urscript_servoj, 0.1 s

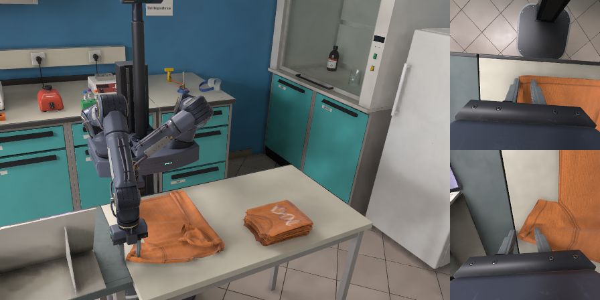R joints -8 66 -25 67 4 48 -5, 601 -225 15, 0 0 -100, 0 100 0, 40. L joints -22 79 35 91 -55 56 88, 301 -152 16, -20 0 -98, 0 100 0, 24. Torso joints 575. Base. Camera 1613 -455 898, -79 44 -43, 46 89 6
servoj([-0.1476, 1.1602, -0.4427, 1.1668, 0.0731, 0.8366, -0.0819]) # right
rq_move(163) # right
servoj([-0.3790, 1.3818, 0.6168, 1.5799, -0.9656, 0.9815, 1.5327]) # left
rq_move(199) # left
set_torso([0.575])
set_base([0.000, 0.000, 0.0000])

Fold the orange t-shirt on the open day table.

servoj([-0.1527, 1.1635, -0.4420, 1.1676, 0.0741, 0.8356, -0.0764]) # right
rq_move(186) # right
servoj([-0.3737, 1.3805, 0.6130, 1.5864, -0.9674, 0.9771, 1.5313]) # left
rq_move(220) # left
